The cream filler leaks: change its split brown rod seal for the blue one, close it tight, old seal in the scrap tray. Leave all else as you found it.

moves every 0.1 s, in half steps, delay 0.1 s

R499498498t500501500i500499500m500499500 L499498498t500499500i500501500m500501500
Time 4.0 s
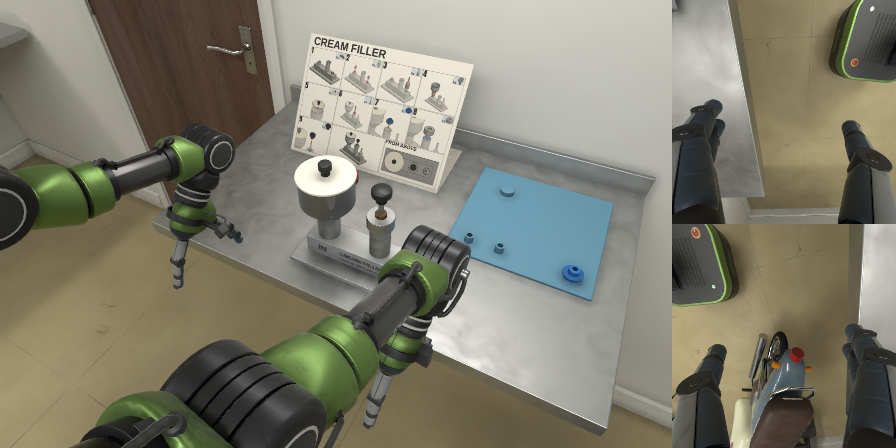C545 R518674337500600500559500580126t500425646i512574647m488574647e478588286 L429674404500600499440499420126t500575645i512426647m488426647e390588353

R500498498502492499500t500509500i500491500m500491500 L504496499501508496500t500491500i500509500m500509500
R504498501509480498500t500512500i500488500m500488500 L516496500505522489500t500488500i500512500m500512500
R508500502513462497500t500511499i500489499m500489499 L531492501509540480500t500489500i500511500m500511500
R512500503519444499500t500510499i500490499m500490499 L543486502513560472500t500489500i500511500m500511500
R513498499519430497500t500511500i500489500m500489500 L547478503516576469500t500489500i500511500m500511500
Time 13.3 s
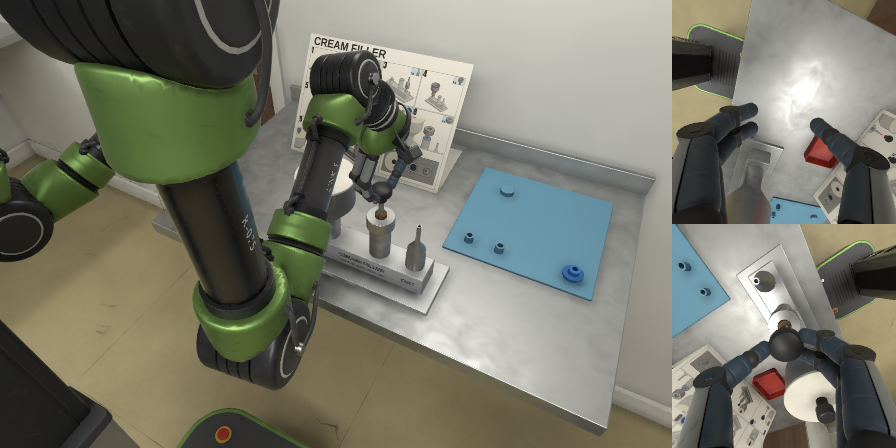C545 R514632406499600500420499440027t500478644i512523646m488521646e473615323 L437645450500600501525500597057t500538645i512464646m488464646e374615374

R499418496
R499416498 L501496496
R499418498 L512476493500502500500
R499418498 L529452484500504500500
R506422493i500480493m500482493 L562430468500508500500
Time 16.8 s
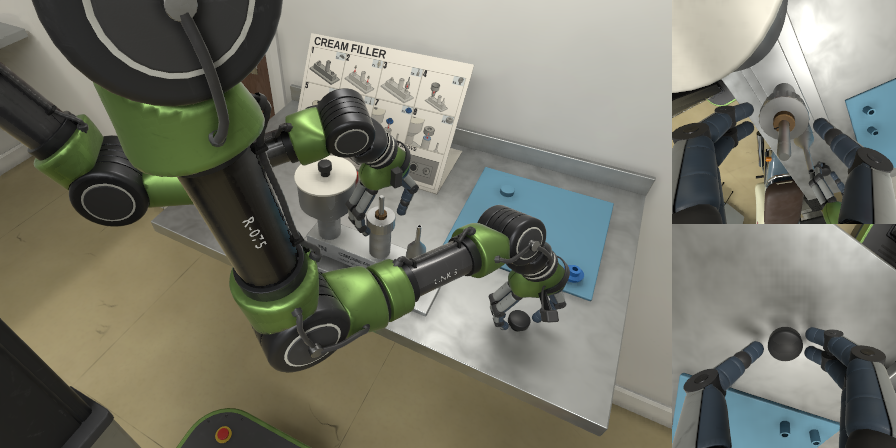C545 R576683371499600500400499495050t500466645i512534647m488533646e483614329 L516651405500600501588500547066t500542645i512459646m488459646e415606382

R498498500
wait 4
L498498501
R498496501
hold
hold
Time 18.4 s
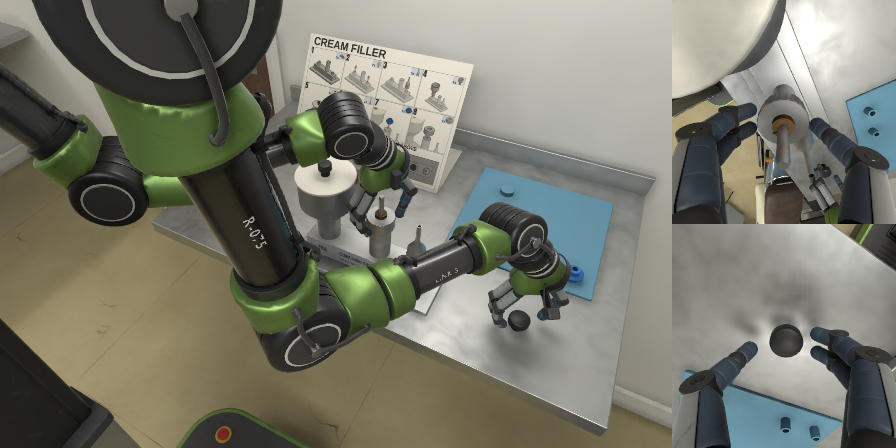C545 R576680372499600500400499495058t500462646i512537646m488537646e483614329 L516652405500600500588500548053t500535645i512465647m488465647e415606382

R487400486500506500500 L497496497500360500500t500496499i500503499m500502499
R480398472500510500500 L498496500502340500500t500485496i500509498m500507498
R471416458500516500500 L495498503502330500500t500473490i500516495m500512496
R463440450500516500500 L493496502504336501500t500478493i500513497
R469466457500514500500 L489496501504376501500t500494499i500504499m500502500
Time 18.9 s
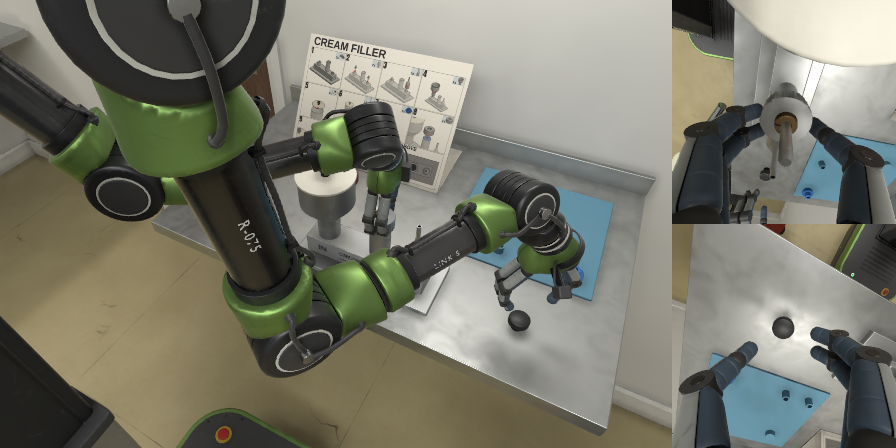C545 R575663368500600501400500499058t500462646i512537646m488537646e480615327 L517652405500600499528501596043t500533645i512470646m488475645e425601380

R478482472 L488496497503434503500t500503501i500499500m500497501
L489496495501516502500t500504501i500498500m500495501
L489496495501586502500t500504500i500496500m500494500
L493498496500634500500t500503500m500496500
L496498499500658500500
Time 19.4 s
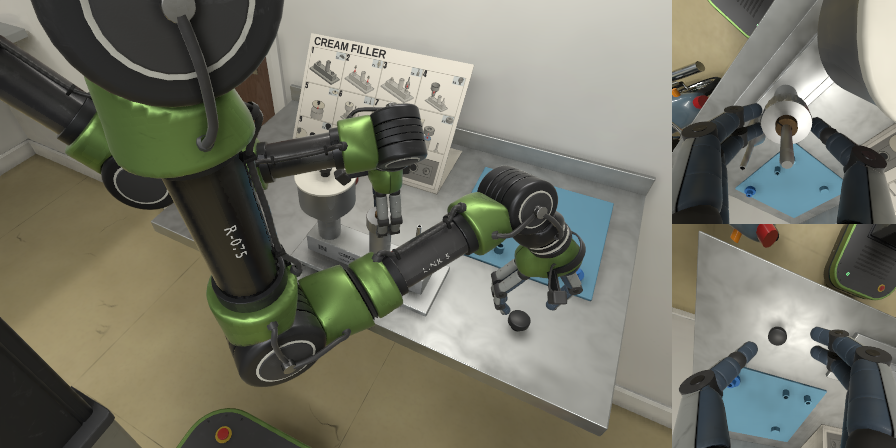C545 R571659363500600501400500505058t500462646i512537646m488537646e476615325 L516651405500600500493500600051t500537646i512468646m488470646e430597380

L498498501500666498500
L500496502503662497500i500504501m500503501
L499496504503620495500m500504501
L501496504501564494500i500505500
L500498502501482496500t500498500i500501500m500501500
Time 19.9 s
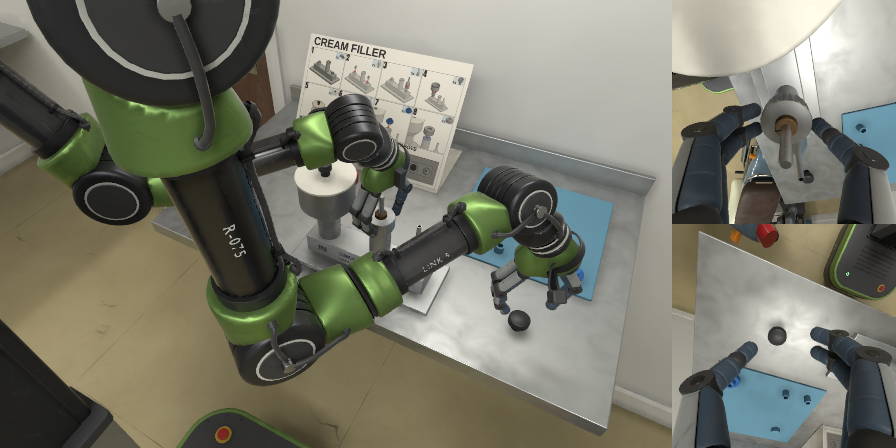C545 R571659363500600501400500505058t500462646i512537646m488537646e477615325 L515652405498600500581501559053t500539646i512468647m488470647e417605381

L498500501500412498500t500491498i500506498m500506498
L498498500500364500500t500482496i500513496m500513496
L500498500500340498500t500475492i500520494m500520494
L502496500502332499500t500475492i500519495m500519494
L502494500504336499500t500481495i500514497m500514496
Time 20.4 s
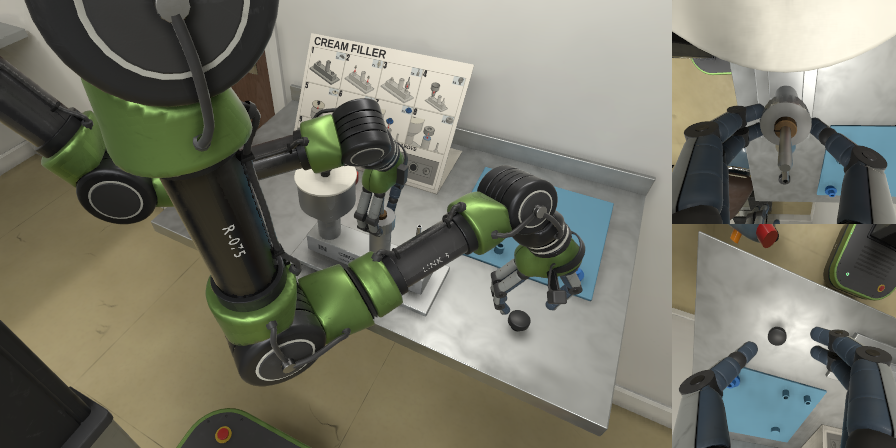C545 R571659363500600501400500505058t500462646i512537646m488537646e477615325 L515652405499600499548502588044t500534644i512471646m488473646e421603380

L500494500504376501500t500494499i500505499m500505499
L500494500504432501500t500502500i500499500m500499500
L498494500504514501500t500503500i500498500m500498500
R496498499 L498494500502584500500t500503500i500497500m500497500
L496494499500634500500
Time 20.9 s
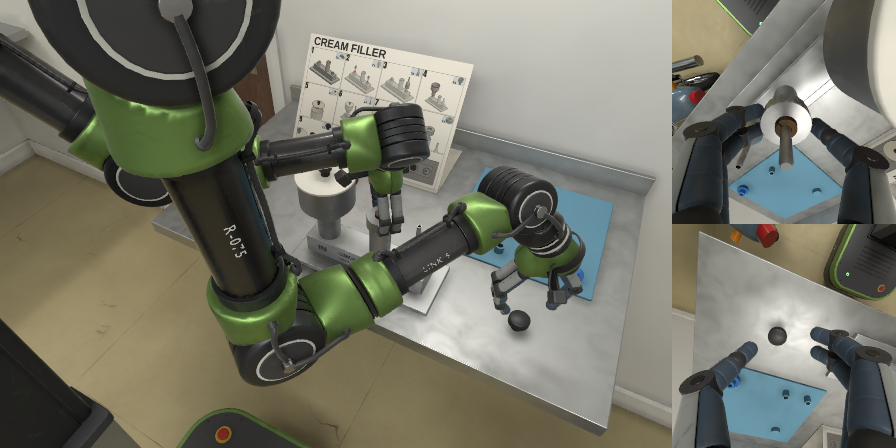C545 R571659363500600501400500505058t500462646i512537646m488537646e477615325 L516652406500600500481500598048t500536644i512470646m488472646e433596380

L494496500500658500500m500498500
L493496502500668498500t500499500i500497500m500495500
L495496503503662497500t500496501i500503501m500503501
L500498502503620495500
L500498500501562494500t500496501
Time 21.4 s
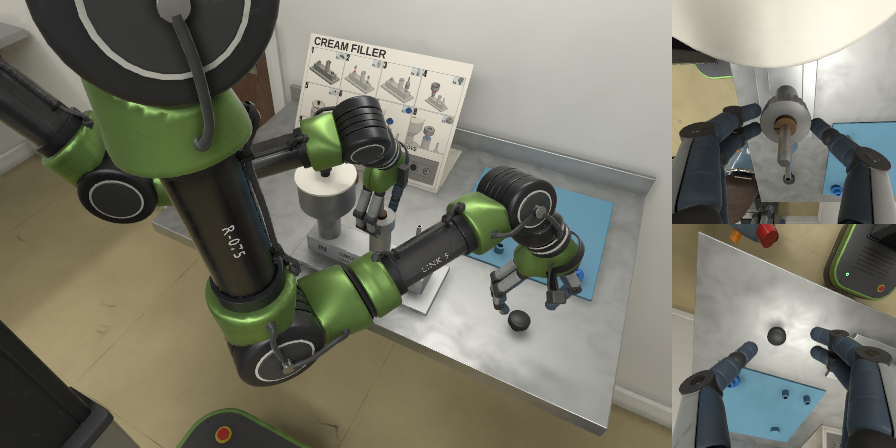C545 R571659363500600501400500505058t500462646i512537646m488537646e477615325 L515651405498600499569502572052t500536645i512467646m488468646e419604381

L500498500501482496500t500495501i500499500m500501500
L498498500500414498500t500491498i500508498m500508498
L498498500500364500500t500482495i500517496m500516496
L498498500500340500500t500474491i500523494m500523493
L498498500502332499500t500474491i500521494m500521494
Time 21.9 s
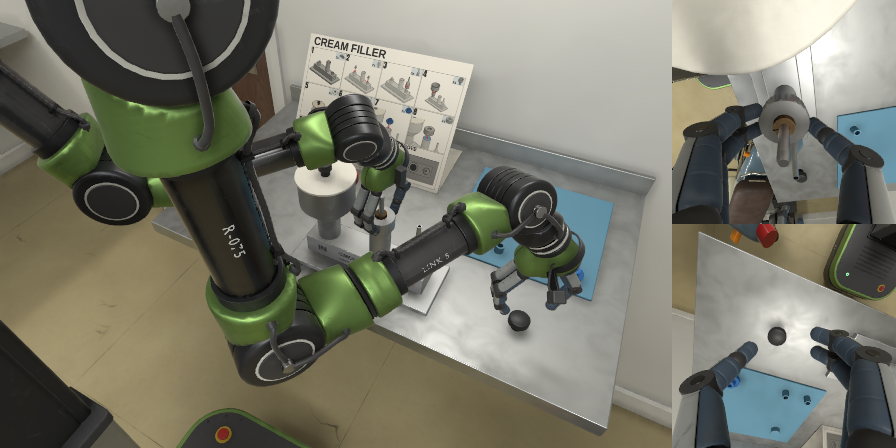C545 R571659363500600501400500505058t500462646i512537646m488537646e477615325 L516651405499600500565501576045t500533645i512470646m488472647e419604381

L498498500504336499500t500479494i500517496m500516496
L496498499504378501500t500493499i500505499m500505499
L497498497504434501500t500501500i500499500m500499500
L497498497502516500500t500502500i500497500m500497500
L497498497500586500500t500503500i500496500m500496500
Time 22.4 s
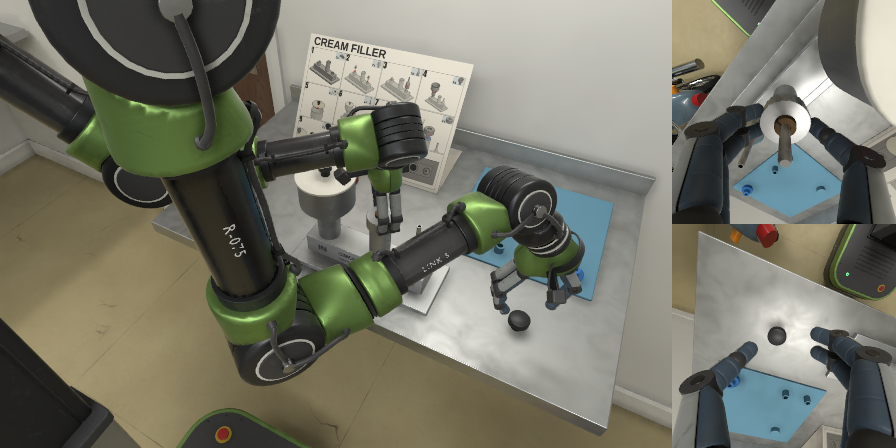C545 R571659363500600501400500505058t500462646i512537646m488537646e477615325 L516651406500600500480500598046t500534645i512470646m488472647e432596380

L497498497500634500500t500502500i500496500m500496500
L494496499500658500500
L496496501502666499500t500501500
L497496503503662497500i500504500m500504500
L499496504503620495500
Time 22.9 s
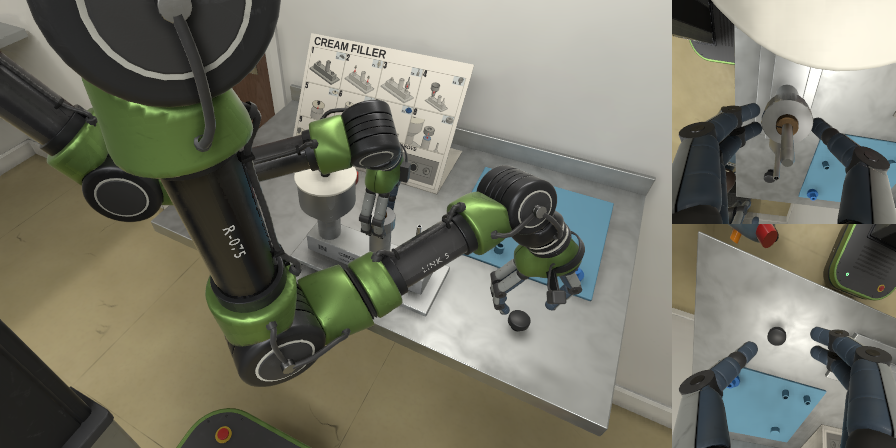C545 R571659363500600501400500505058t500462646i512537646m488537646e477615325 L515651405498600499552502585054t500538645i512466646m488468647e421603380

L501496502501564494500i500505500m500504500
L500496500501482496500t500499500i500501500m500501500
L498498500500412498500t500493499i500505499m500505499
L498498500500364500500t500483497i500513497m500512497
L500496500500340500500t500475493i500520495m500520494
